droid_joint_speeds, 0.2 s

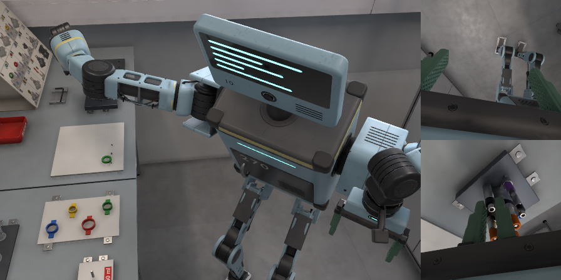R joints 134 60 80 58 71 96 137, 54 -805 89, -15 15 -98, -96 -24 11, 14. L joints 31 128 30 129 -43 85 -133, 319 292 244, 0 0 -100, 0 -100 0, 110. Torso joints 366. Base. Camera 909 260 951, -65 -38 -66, -53 85 3

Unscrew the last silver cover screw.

[0.11, -0.03, 0.05, 0.00, -0.15, -0.08, -1.70, 1.00, 0.00, 0.00, 0.00, 0.00, 0.00, 0.00, 0.00, 0.00, 0.000, 0.000, 0.000, 0.00]
